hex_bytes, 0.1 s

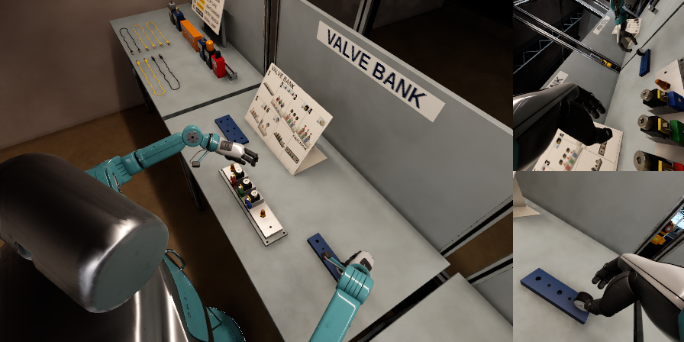R 288 873 305, -13 96 23, 86 0 51, 33, tips 15 23 125, 24 71 125, 6 71 125. L -29 805 660, 50 85 18, -84 44 32, 30, tips 15 -24 125, 24 -69 126, 6 -70 125. Base. Camera 977, 0 79 61, 100 0 0

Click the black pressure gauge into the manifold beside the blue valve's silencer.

7FB7FF80E8037F880AA8E800800800800800800800800800800800800800800800B08800800800800800800800800800800800800
